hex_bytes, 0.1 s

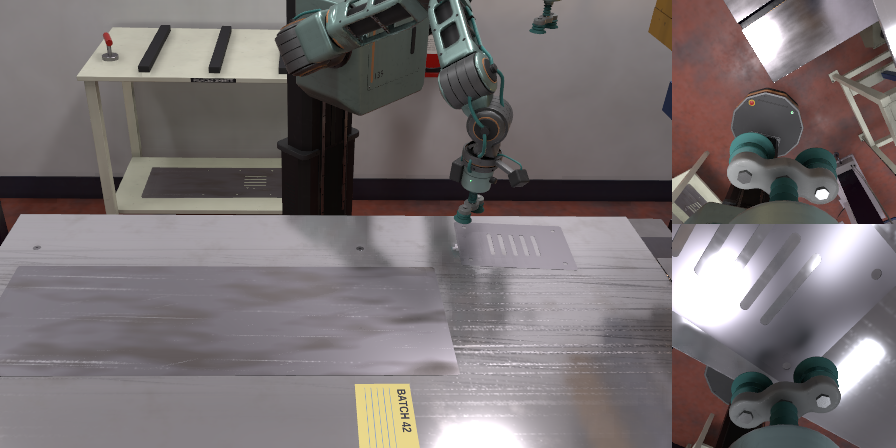R 262 695 1143, -6 100 4, -61 0 -79, 40. L 424 439 1433, 0 100 0, -68 0 -73, 40. Camera 727, 1 53 84, 100 -2 0

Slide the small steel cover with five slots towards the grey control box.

8207537DB81080899C000800800800800800800000
